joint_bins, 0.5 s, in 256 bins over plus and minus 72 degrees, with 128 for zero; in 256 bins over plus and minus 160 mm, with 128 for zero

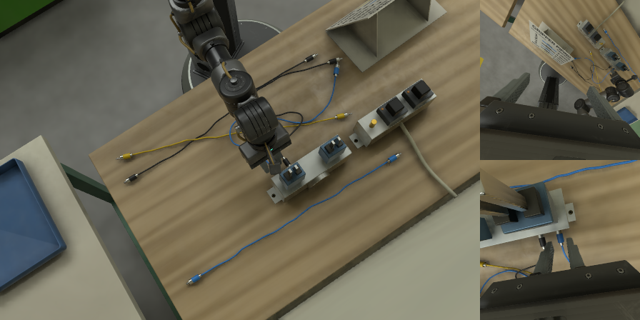R joints 1 -2 35 109 -3 -94 -4, 398 -462 65, 23 -12 -97, -47 -88 0, 26. L joints 147 -3 -122 93 -49 55 -169, 457 0 571, 0 0 -100, 0 -100 0, 110. Torso joints 941. Base. Camera 535 -691 1111, -19 18 -96, 87 48 -8

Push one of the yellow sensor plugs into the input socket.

123 129 115 134 146 125 118 69 128 128 128 128 128 128 128 255 128 128 128 128
